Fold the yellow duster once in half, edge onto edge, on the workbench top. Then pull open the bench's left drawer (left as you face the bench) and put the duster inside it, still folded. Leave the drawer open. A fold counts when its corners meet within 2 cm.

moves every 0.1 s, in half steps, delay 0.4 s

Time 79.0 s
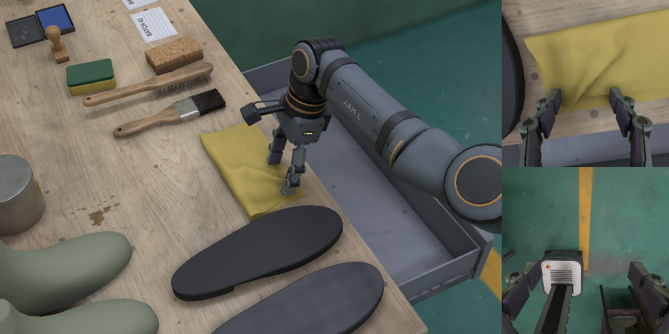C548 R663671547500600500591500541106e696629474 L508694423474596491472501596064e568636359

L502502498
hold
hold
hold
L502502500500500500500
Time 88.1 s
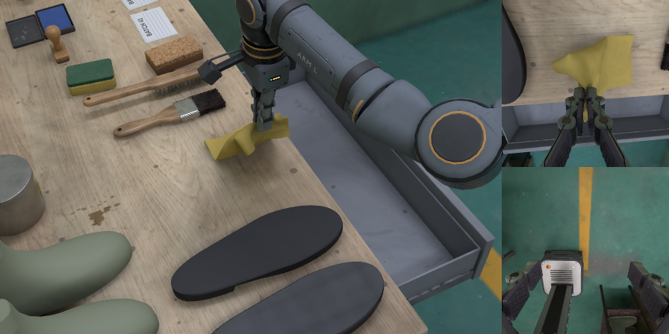C548 R663670546500600500591500541106e697629474 L501662432490599510462487592003e558622364

L557488580518506499500
L559506579516504497500
L559524577514504495500
L554538572514504497500
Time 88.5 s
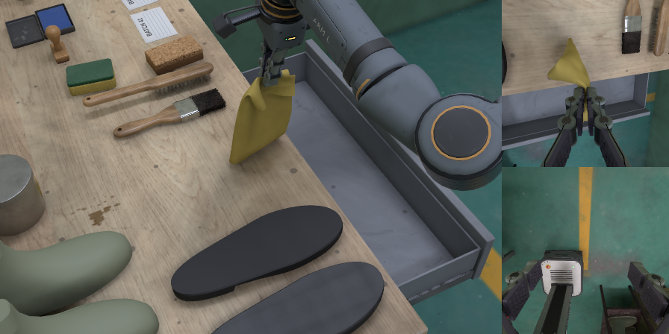C548 R663670547500600500591500541106e696629474 L507652442485596522466474590003e557620363

L543552563512504499500
L534562553510502501500
L526570546508502501500
L519574541506502503500
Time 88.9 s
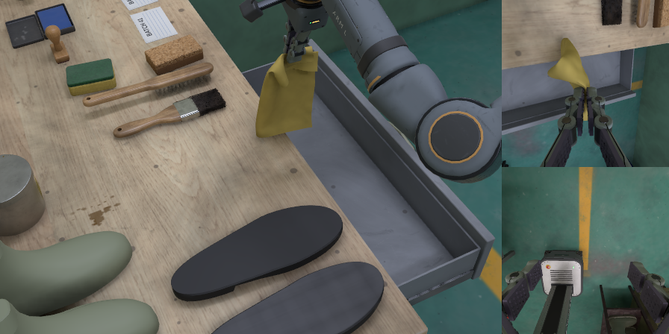C548 R663670547500600500591500542106e696629474 L518657459488594532468466588003e561630372

L515572535506502503500
L512564529
L510548521504500504500
L507534513
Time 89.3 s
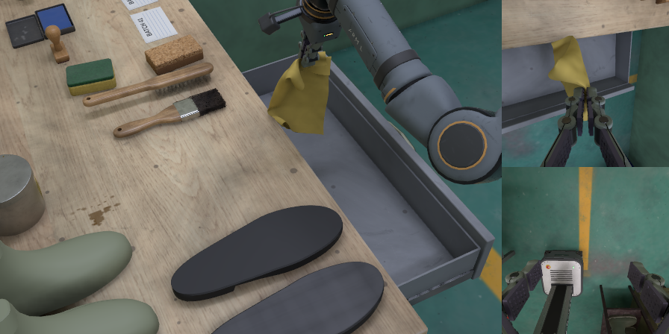C548 R663670547500600500591500541106e696629474 L522669467488593536470462587003e569638379

L504518506502500502500
L504506502
hold
hold
